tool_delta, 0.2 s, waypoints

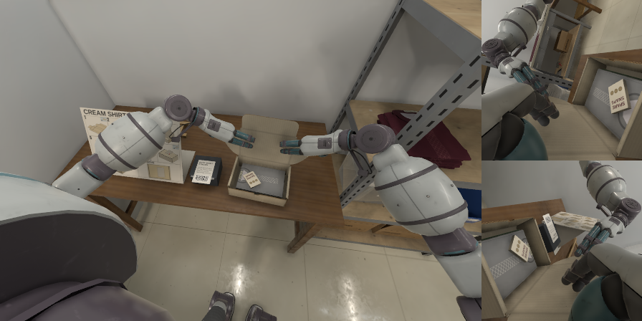R 231 563 468, -11 80 59, -99 -11 -4, 115, tips 22 -10 153, 30 125 155, 6 125 154. L -30 563 528, 36 80 48, -87 11 48, 119, tips 21 25 146, 30 -137 150, 6 -136 152. Base. Camera 755, 0 80 59, 100 0 0

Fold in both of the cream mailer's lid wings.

R496500503500500500498t500501500i500500500m500498500 L496503503500500500500t500496502i500511505m500511503 B500500500
